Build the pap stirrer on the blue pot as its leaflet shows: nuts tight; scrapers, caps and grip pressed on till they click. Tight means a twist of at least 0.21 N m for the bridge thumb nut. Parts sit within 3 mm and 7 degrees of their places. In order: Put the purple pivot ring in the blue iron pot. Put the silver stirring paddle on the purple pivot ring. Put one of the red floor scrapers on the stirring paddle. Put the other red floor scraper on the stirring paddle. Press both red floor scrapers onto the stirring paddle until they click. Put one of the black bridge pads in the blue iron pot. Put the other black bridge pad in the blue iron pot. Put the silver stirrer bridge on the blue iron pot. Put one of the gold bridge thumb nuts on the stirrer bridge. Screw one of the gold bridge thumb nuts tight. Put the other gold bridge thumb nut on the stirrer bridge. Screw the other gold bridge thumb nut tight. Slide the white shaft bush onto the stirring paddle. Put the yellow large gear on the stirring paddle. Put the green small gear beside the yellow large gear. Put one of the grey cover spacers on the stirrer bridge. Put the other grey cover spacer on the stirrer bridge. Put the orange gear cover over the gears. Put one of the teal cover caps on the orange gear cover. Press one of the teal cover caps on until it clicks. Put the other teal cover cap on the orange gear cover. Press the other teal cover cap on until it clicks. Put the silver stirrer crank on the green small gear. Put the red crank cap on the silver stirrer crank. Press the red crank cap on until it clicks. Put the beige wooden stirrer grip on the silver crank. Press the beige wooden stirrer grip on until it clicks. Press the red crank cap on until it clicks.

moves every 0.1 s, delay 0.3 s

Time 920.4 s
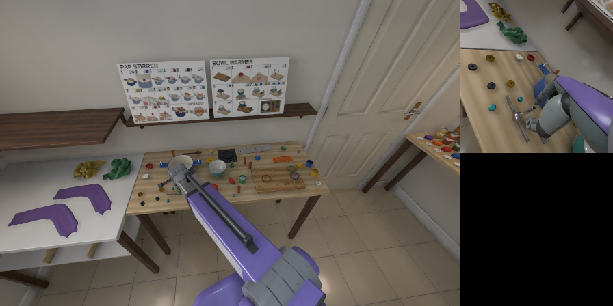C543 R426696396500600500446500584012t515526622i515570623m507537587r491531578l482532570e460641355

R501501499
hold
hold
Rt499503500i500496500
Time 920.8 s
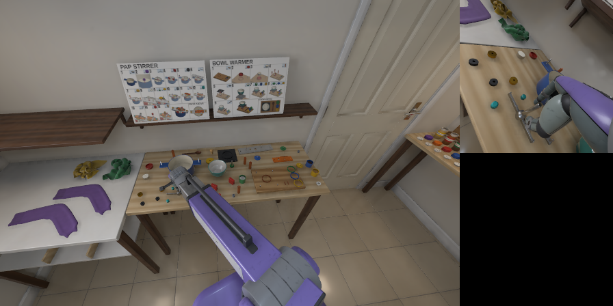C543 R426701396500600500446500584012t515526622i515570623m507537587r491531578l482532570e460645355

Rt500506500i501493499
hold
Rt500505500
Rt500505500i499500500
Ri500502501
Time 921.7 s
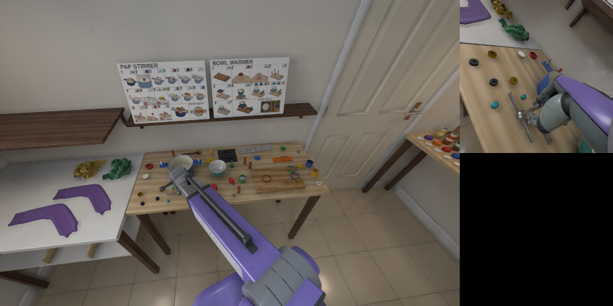C543 R426701396500600500446500584001t515534622i515564622m507537587r491531578l482532570e459645355

Rt500504500i501498500
Rt500505499i501495499
hold
Rt500505498m500499499l501500500
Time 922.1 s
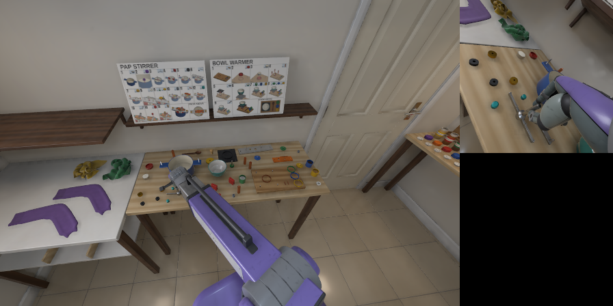C543 R426701396500600500446500584000t515539622i516563622m507537587r491531578l482532570e459645355

Rt501509496i501493499m500498496r500499496l501499497
Rt501510495i501492498l502499496
Rm500498496r501499496
R501496500i501492498m500498496r500499496l502500496
R501492500m500498496r500499496l501499496
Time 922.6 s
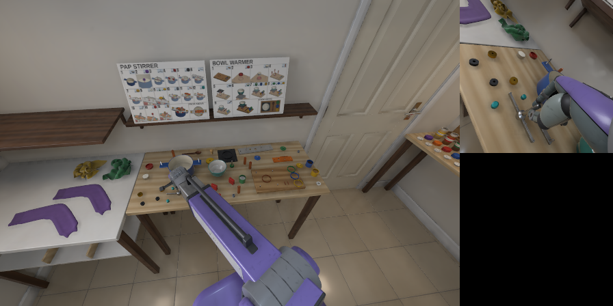C543 R426701396500600500446500584000t516540622i516562622m506537587r491531578l482532569e459645355

R501486500t500509497m500498496r500499496l501499496
R501481500m500498496r500499496l501499496
R501478500m500498496r500499496l501500496
R501480500m500499496r500499496
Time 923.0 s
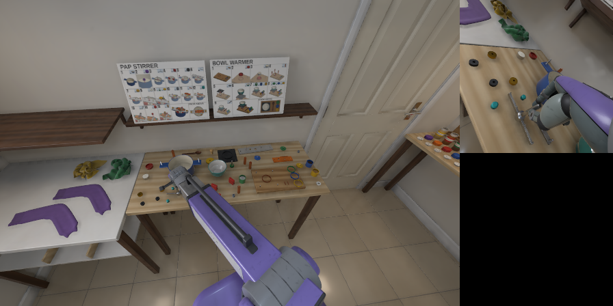C543 R426699396500600500446500584000t516541621i516561622m506536584r491530573l483531564e460644355

R501487500m501499496r500499496l500500498
Rm501499496r500500496
Rm501499496r500500496l500501499
hold
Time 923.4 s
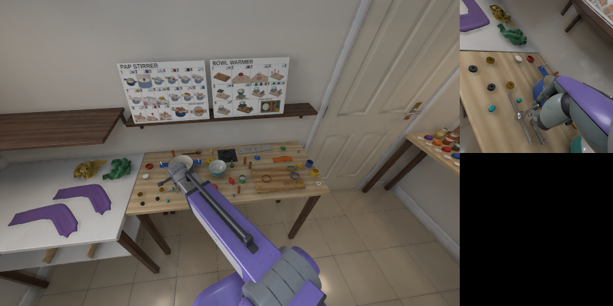C543 R426692396500600500446500584000t516541622i516561622m506534581r492529569l484530559e460638355

R501496500m500499496r500500497
R501487500
R501477502m500499496
R501472512501499500500m500499496
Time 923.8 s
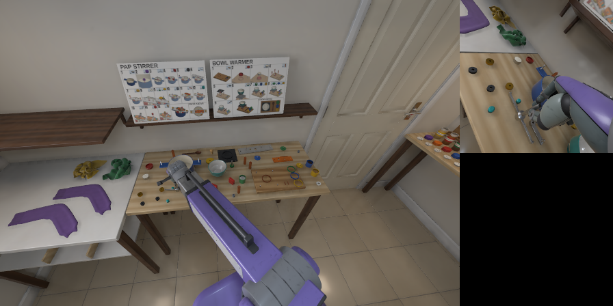C543 R426691396500600500446500584000t516541622i516561622m507534577r492528566l483531557e460637355

R500473525501498500500
R498481540501498501500m500499497
R497490549501497501500
R498496555501497501500
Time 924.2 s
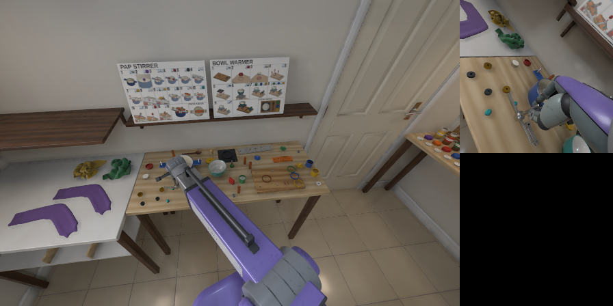C543 R426683398500600500446500584000t515541622i516561622m507533573r492528565l483531556e460631357

R498497554502497502500
R498497551502497502500
R498498547502497501500
R498498539502498501500
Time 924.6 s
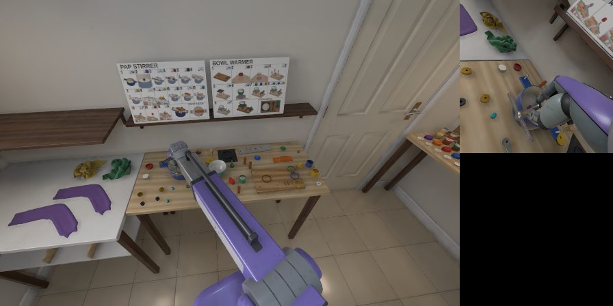C543 R425678417500600501442499582000t515541622i516561622m507532571r492528565l483531556e458627375

R499498527502499501500
R501498513
hold
hold
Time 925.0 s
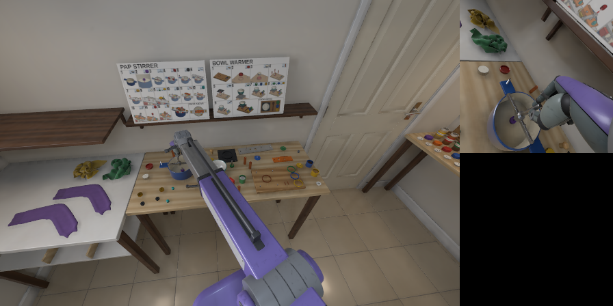C543 R423678437498600503439497579000t515541622i516561622m507532571r492528565l483531556e457628394

hold
hold
hold
R500505499500502499500
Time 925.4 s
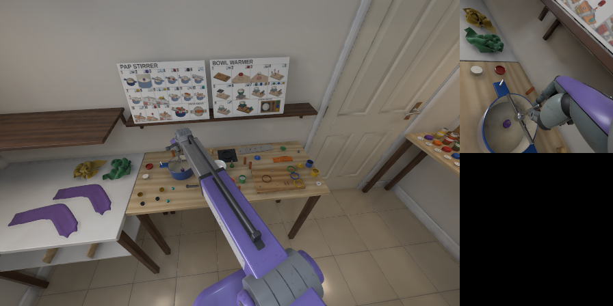C543 R423678441497600504439495579000t515541622i516561622m507532571r492528565l483531556e457628397

R500512499499504498500
R500519499
R501521499499502499500
R501519499500501500500
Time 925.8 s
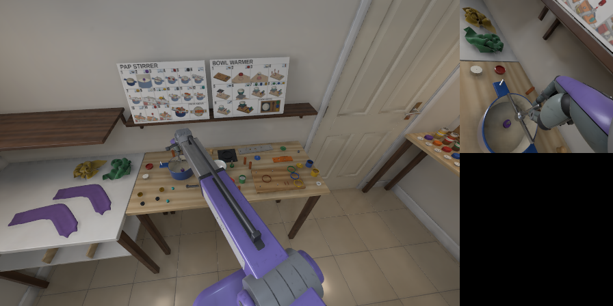C543 R423679441498600504440496580000t515541622i516561622m507532571r492528565l483531556e456629397

R501514499
R501507499t502508497i501491498m500500499
hold
hold
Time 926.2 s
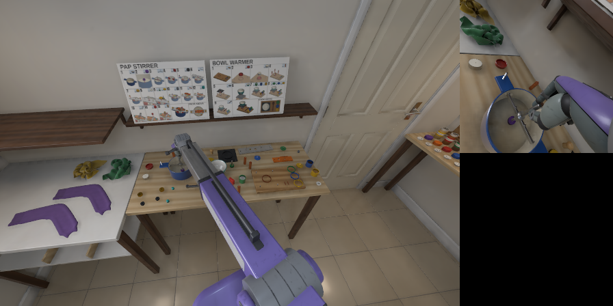C543 R423688440500600502443498582000t515541622i516561622m507532571r492528565l483531556e454635397

hold
R501499500500499500500
R501499500499497499500
R501499500499496499500
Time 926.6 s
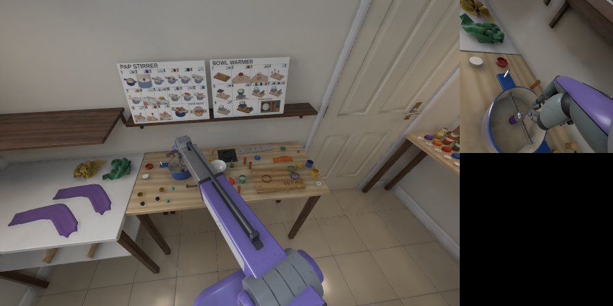C543 R423690440500600503442498582000t516541622i516561622m507532571r492528565l483531556e454637397

R501499500499497499500
R502500500
R502501500500499500500
R501502500
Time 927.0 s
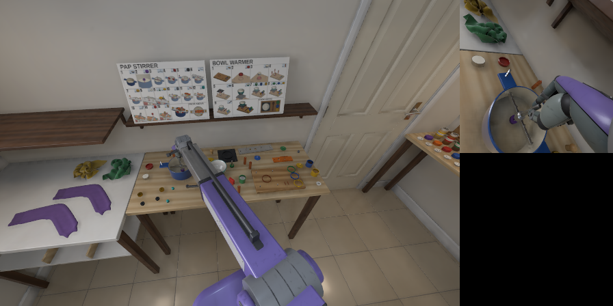C543 R423690441501600502440499580000t516541622i516561622m507532570r492528565l483531556e454637398

R501503499
R501504499
R501504499
hold
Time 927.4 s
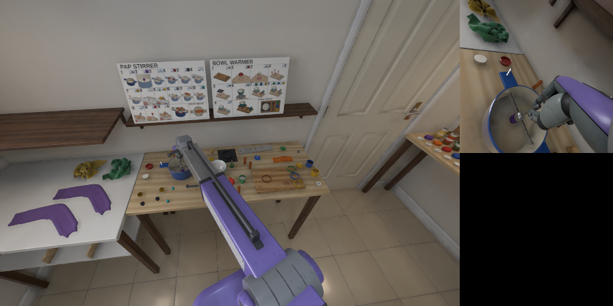C543 R423691441501600501438500579000t516541622i516561622m507532570r492528565l483531556e455638399

hold
hold
hold
R501504499
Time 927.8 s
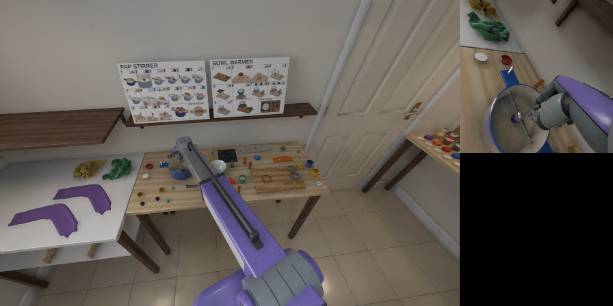C543 R423693441501600501438500579000t516541622i516561622m507532570r492528565l483531556e455640399

R501509499500499500500
R501506499
hold
hold
hold
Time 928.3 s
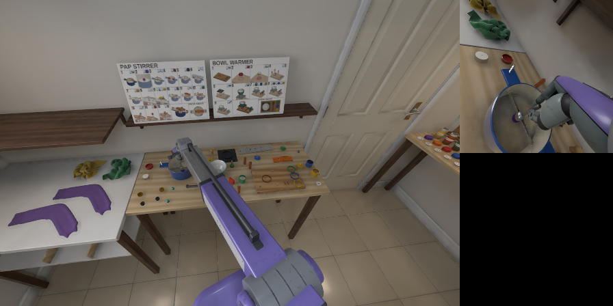C543 R423696440501600501438500578000t516541622i516561622m507532570r492528565l483531556e454642399

R501499499t500506498i501494499
Rt500502499i500498499r500500499
Rt500499500i500501500r500499500l501500500
Rr499500500l500500499
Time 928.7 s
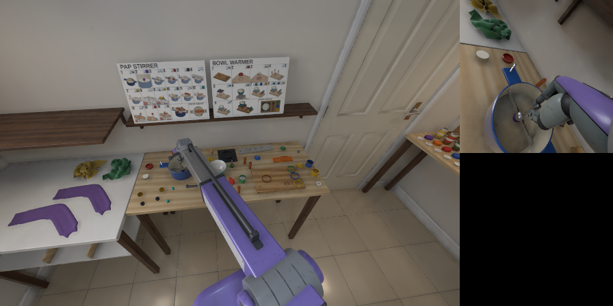C543 R423696440501600501438500578000t516540622i516561622m507532570r492528565l483531556e455642399

Ri500501500r500500499l499500500
Rt500499500i500501500r500501500l500500501
Rt500497500i499503501l500500501
Rt500491500i499507501m500500504r500500503l501499504
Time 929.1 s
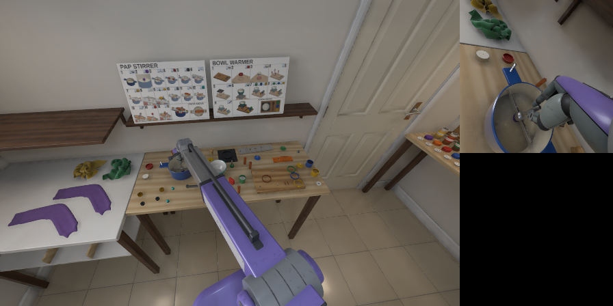C543 R423696440501600501438500578000t516539622i516562622m507532570r492528565l483531556e455642398

Rt499489500i499508501m500501507r500500503l500500508
Rm500500509r499502509l500500506
Ri500502500m499502509l499501509
Ri500499500m499502506r500502506l499501505
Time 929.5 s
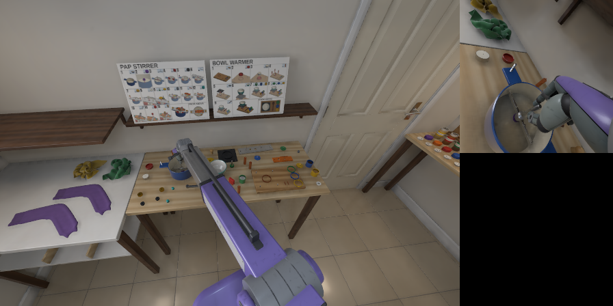C543 R423696440501600501438500578001t516534622i515567623m507532572r492528567l483531558e455642399

R501497500i500498500m499503506r500501503l499501504
R502489500m500501503r500501503l500501502
R502480499m500501503l500501504
R501476499m500501502
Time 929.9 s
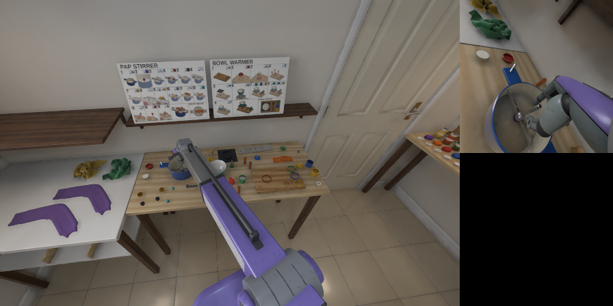C543 R423696440501600501438500578010t515527622i515570623m506534582r491531576l482532567e455642399

R501479499
R501486500
hold
hold
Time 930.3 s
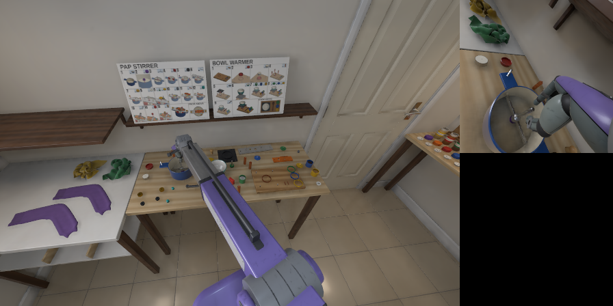C543 R423689440501600501438500578010t515527622i515568623m506536586r491532578l482532570e455637398

R501499499
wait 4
R501498499
hold
hold
hold
Rt500499500i500502500m500500501
